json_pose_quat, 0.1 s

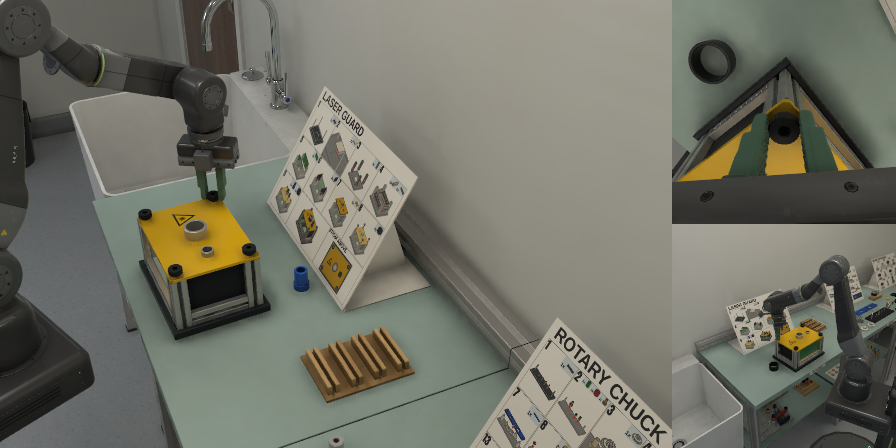R 522 -71 1028, 1 0 -100, 58 -81 0, 25. Base. Camera -313 -1235 1923, 59 58 -57, 69 -72 -1
{"arm": {"position": [0.522, -0.071, 1.028], "rotation": [0.001, 0.952, 0.306, 0.003], "gripper": 0.025}, "base": [0.000, 0.000, 0.000]}

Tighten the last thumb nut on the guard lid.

{"arm": {"position": [0.520, -0.071, 1.029], "rotation": [0.002, 0.996, 0.089, -0.002], "gripper": 0.000}}
